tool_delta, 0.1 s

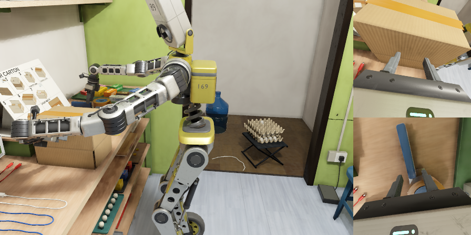R -540 613 1757, -26 97 4, 13 0 99, 50. L -464 515 1031, 13 53 84, 99 0 -16, 60. Base. Camera 675, 1 38 92, 100 -1 0

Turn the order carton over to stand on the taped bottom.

R499499476500500500500 L500500500 B500500500
